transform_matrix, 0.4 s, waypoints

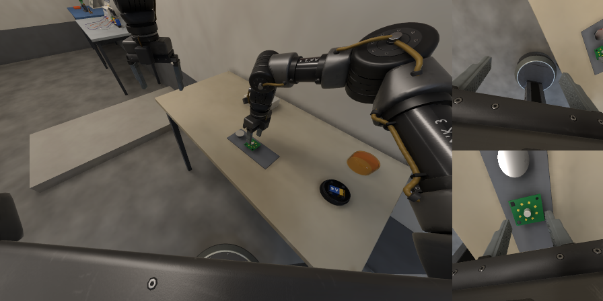R 588 -82 68, 0 0 -100, 72 -69 0, 54. L 572 240 297, 0 0 -100, 0 -100 0, 110. Camera 127 6 536, 63 4 -78, 7 -100 0
right matrix: 0.695 0.719 -0.004 0.588 0.719 -0.695 -0.002 -0.082 -0.004 -0.002 -1.000 0.068; gripper: 0.054
left matrix: 1.000 0.000 0.000 0.572 0.000 -1.000 0.000 0.240 0.000 0.000 -1.000 0.297; gripper: 0.110

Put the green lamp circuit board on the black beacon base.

right matrix: 0.694 0.720 0.000 0.587 0.720 -0.694 -0.001 -0.082 -0.001 0.000 -1.000 0.050; gripper: 0.078
left matrix: 1.000 0.001 0.000 0.572 0.001 -1.000 0.000 0.240 0.000 0.000 -1.000 0.297
